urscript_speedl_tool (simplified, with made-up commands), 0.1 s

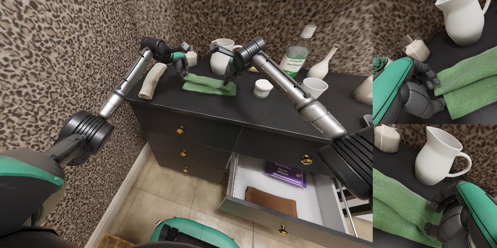R 156 356 539, -15 97 18, 31 -12 94, 27, tips 15 26 124, 21 68 125, 4 68 125, -12 68 122, -28 70 109. L -27 361 598, 22 97 6, -31 13 -94, 26, tips 15 -26 125, 21 -68 125, 4 -67 125, -13 -68 122, -28 -70 109. Base. Head 18 42. Camera 1265, -4 77 64, 100 5 0

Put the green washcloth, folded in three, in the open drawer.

right: speedl(in_tool([-0.026, -0.049, -0.014, 0.16, -0.02, 0.08]), a=5)
right: rq_move(179)
right: set_thumb([0.000, 0.000, 0.000])
right: set_index([0.000, 0.000, 0.000])
right: set_middle([0.000, 0.000, 0.000])
right: set_ring([0.000, 0.000, 0.000])
right: set_little([0.000, 0.000, 0.000])
left: speedl(in_tool([0.006, 0.076, -0.012, -0.16, -0.04, -0.11]), a=5)
left: rq_move(180)
left: set_thumb([0.000, 0.000, 0.000])
left: set_index([0.000, 0.000, 0.000])
left: set_middle([0.000, 0.000, 0.000])
left: set_ring([0.000, 0.000, 0.000])
left: set_little([0.000, 0.000, 0.000])
set_base([0.000, 0.000, 0.00])
set_head([0.00, 0.00])
